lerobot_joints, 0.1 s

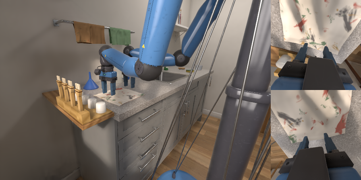R joints -25 16 86 0 -102 -66, 493 -25 961, 0 0 -100, 100 1 0, 55. L joints -8 8 97 0 -105 -72, 476 159 960, 0 0 -100, -99 -17 0, 56. Torso joints 829. Base. Camera -110 573 1199, 64 -70 -31, -74 -68 1
{"right_j1.pos": -24.8, "right_j2.pos": 16.1, "right_j3.pos": 85.9, "right_j4.pos": 0.0, "right_j5.pos": -102.1, "right_j6.pos": -65.9, "right_grip.pos": 59, "left_j1.pos": -8.1, "left_j2.pos": 7.5, "left_j3.pos": 97.3, "left_j4.pos": 0.0, "left_j5.pos": -105.0, "left_j6.pos": -72.3, "left_grip.pos": 60, "t1.pos": 828.5, "forward.pos": 0.0, "left.pos": 0.0, "turn_left.pos": 0.0}

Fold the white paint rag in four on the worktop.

{"right_j1.pos": -24.8, "right_j2.pos": 15.9, "right_j3.pos": 84.1, "right_j4.pos": 0.0, "right_j5.pos": -100.2, "right_j6.pos": -65.9, "right_grip.pos": 59, "left_j1.pos": -8.6, "left_j2.pos": 8.1, "left_j3.pos": 95.0, "left_j4.pos": 0.0, "left_j5.pos": -103.4, "left_j6.pos": -77.8, "left_grip.pos": 60, "t1.pos": 828.5, "forward.pos": 0.1, "left.pos": 0.1, "turn_left.pos": 0.0}
